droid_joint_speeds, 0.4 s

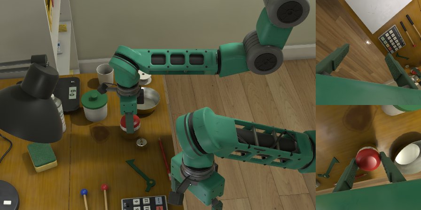R joints 39 -13 13 92 143 112 143, 298 -473 44, 0 0 -100, -63 -78 0, 61. L joints -27 31 -8 95 108 161 135, 477 -4 253, 0 0 -100, 0 -100 0, 104. Torso joints 466. Base. Camera 969 463 1205, -47 -56 -69, -76 65 -1

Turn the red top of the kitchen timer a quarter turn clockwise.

[0.01, 0.01, 0.02, 0.01, 0.00, 0.04, -0.03, 0.29, 0.00, 0.01, 0.00, -0.01, 0.02, -0.02, 0.02, 0.00, 0.001, 0.000, 0.000, 0.000]
